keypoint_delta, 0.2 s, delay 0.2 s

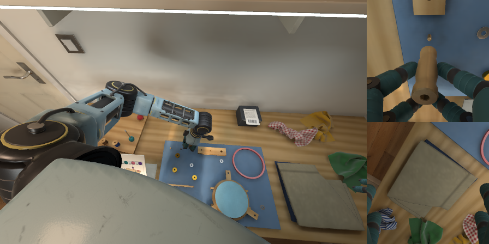R 541 429 5, 0 100 1, -52 -1 85, 112, tips 19 -66 131, 19 66 131, -19 66 131, -19 -66 131. L 20 671 294, -25 97 3, -10 0 -99, 17, tips 18 16 131, 19 -17 131, -19 -6 131, -19 6 131. Base. Head 29 57. Camera 761, 0 84 54, 100 0 0

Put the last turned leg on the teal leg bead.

R500500500500500500500500500i500500500r500500500 L445451519500499513497499484t500496499i500507498m500505498r500495498 B500500500 E500499
